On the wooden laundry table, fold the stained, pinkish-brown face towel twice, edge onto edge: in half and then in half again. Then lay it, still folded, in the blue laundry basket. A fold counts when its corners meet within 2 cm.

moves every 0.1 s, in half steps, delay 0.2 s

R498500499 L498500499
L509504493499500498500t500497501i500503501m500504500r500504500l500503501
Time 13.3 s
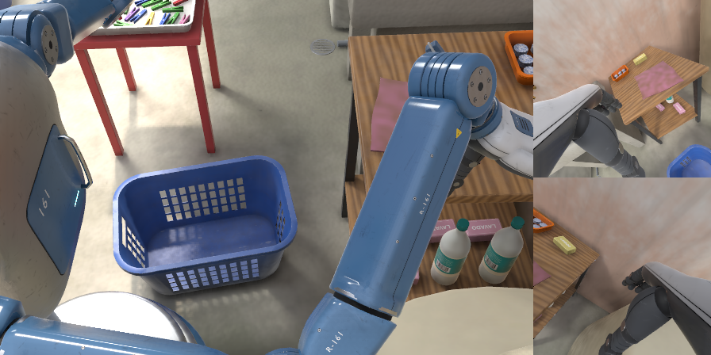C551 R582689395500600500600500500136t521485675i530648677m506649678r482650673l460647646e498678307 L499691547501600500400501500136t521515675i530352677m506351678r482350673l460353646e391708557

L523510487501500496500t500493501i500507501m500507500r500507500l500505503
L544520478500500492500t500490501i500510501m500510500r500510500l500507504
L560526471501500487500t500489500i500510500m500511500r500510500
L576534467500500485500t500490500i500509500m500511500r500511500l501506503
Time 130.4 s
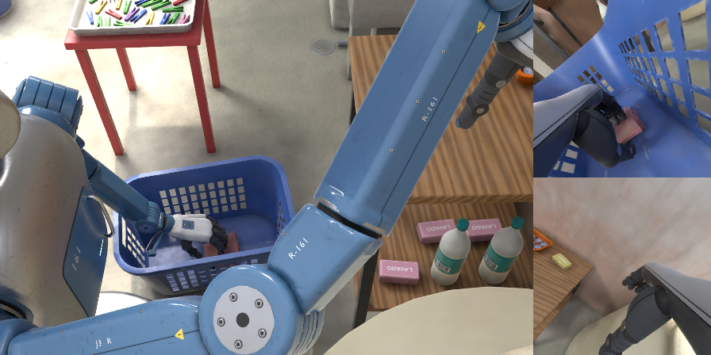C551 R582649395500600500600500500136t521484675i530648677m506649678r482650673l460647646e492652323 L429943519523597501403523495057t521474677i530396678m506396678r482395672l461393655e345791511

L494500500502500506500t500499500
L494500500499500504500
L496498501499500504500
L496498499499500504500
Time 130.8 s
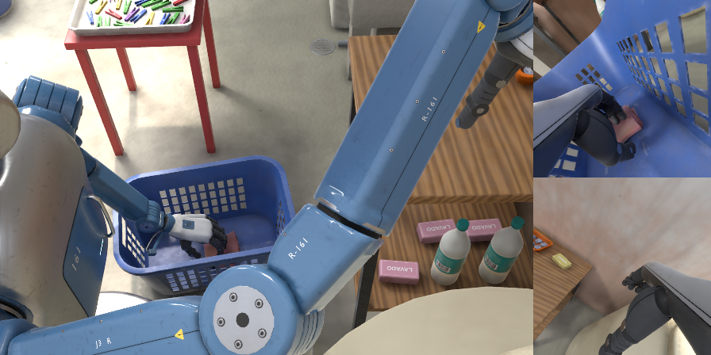C551 R582649395500600500600500500136t521484675i530648677m506649678r482650673l460647646e492652323 L428943519519598501402519495056t521472677i530395678m506394678r482394672l461391655e343790512

L496498499501500504500
L494498500501500504500
L494498500499500504500
L494498500499500504500
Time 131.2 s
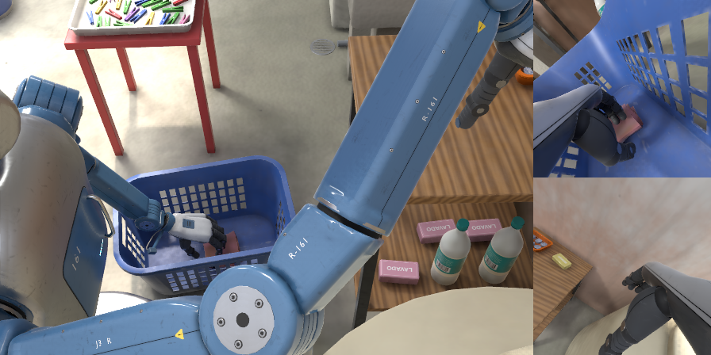C551 R582649395500600500600500500136t521484675i530648677m506649678r482650673l460647646e492652323 L427943519516599501401516495056t521472677i530395678m506394678r482394672l461391655e342789513

L494498500499500504500
L494498500502500506500
L496494501501500504500
L502480499
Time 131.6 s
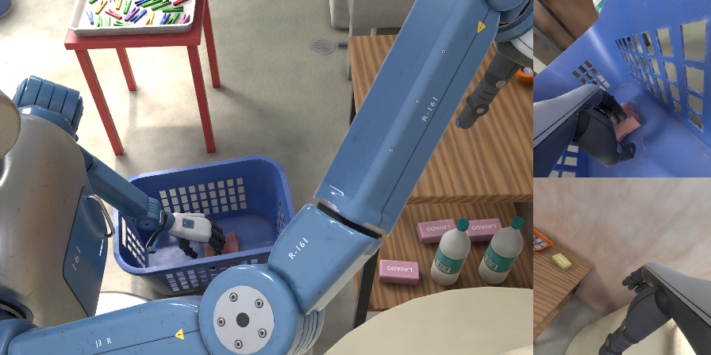C551 R582649395500600500600500500136t521484675i530648677m506649678r482650673l460647646e492652323 L425942519513599501401513495056t521472677i530395678m506394678r482394672l461391655e341788513

L511464503501500502500
L524454506499498502500
L535450507499496502500
L544452511501496502500
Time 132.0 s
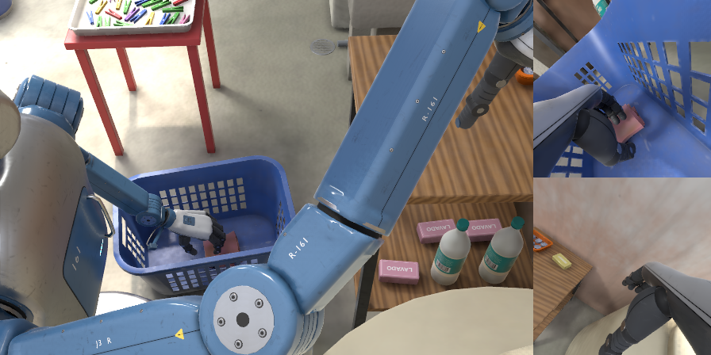C551 R582649395500600500600500500136t521484675i530648677m506649678r482650673l460647646e492652323 L426937519510599501401510494056t521472677i530395678m506394678r482394672l461391655e337786514

L549456511501496504500
L544464511499496504500
L536472509501496502500
L520484505500496500500
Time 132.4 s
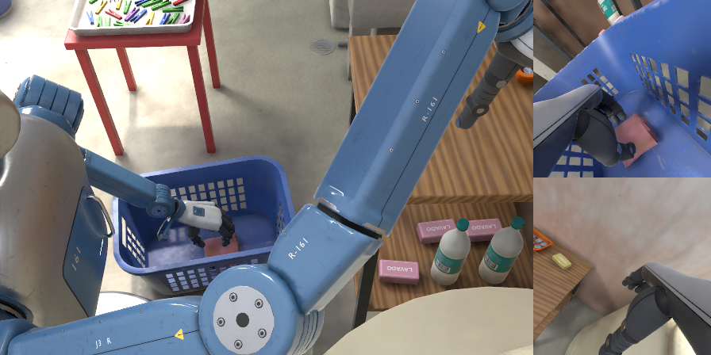C551 R582649395500600500600500500136t521484675i530648677m506649678r482650673l460647646e492652323 L435928521507600501401507491056t521472677i530395678m506394678r482394672l461391655e332784512

hold
hold
L500500500
hold
hold
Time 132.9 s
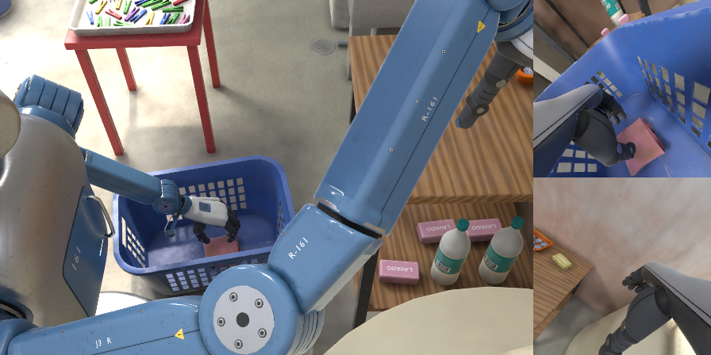C551 R582649395500600500600500500136t521484675i530648677m506649678r482650673l460647646e492652323 L439925522506600501401506489056t521472677i530394678m506394678r482394672l461391655e332785510

hold
L502500499
hold
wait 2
Lt500501500i500498501m500501500
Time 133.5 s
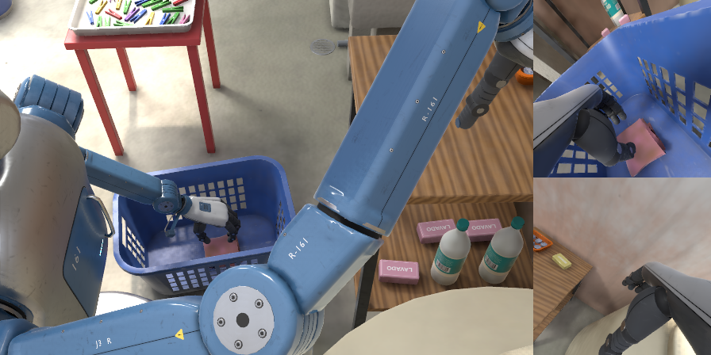C551 R582649395500600500600500500136t521484675i530648677m506649678r482650673l460647646e492652323 L439925522507600501401507489056t521472677i530394678m506394678r482394672l461391655e332785510

Lt500510502i499488503m500513495r500508497l500502500
Lt500523502i495473502m501532471r501531481l504522495
Lt500536499i493469499m502541444r503547453l509548472
Lt501529498i494472496m503528438r503538432l509549447
Lt500521497i496483496m502510461r502516444l504527443
Ll501507461
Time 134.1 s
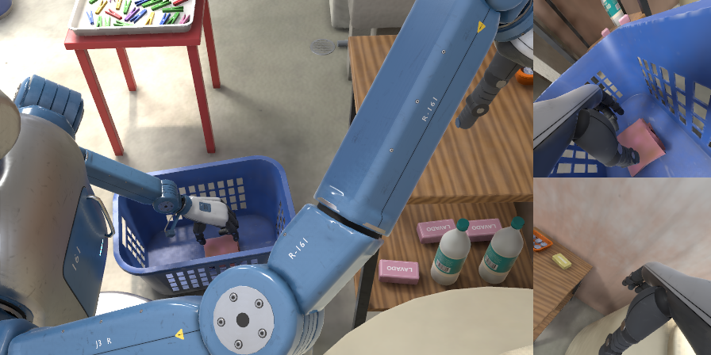C551 R582649395500600500600500500136t521484675i530648677m506649678r482650673l460647646e492652323 L439925522507600501401507489075t521495679i525368680m507428647r483427651l466417647e332785510

Lm500500495r500498493l500500485
Lr500500498l501500497
L499502498t500492501i500503501m500500498l501499496
L500508494498500501500t500488501i500507502
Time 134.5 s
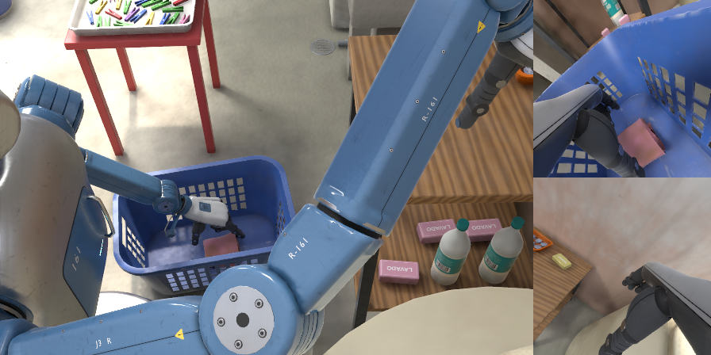C551 R582649395500600500600500500136t521484675i530648677m506649678r482650673l460647646e492652323 L439925522507600501401507489099t521515675i521351676m509438607r486443595l469446589e332785510

L499512490t500487501i500510502
L501512489496498501500t500489500i500510501
L499512488497498503500t500490500i500509500
L501512489497498503500t500489500i500509500
